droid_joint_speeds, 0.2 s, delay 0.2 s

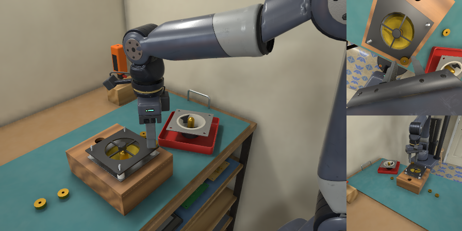R joints -17 22 82 0 76 142, 468 122 140, -1 0 -100, 81 -58 -1, 40. Torso joints 430. Camera 67 421 511, 62 -58 -53, -68 -73 0

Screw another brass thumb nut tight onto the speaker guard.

[-0.33, 0.43, -0.64, -0.01, 0.20, -0.18, 0.64, 0.000]
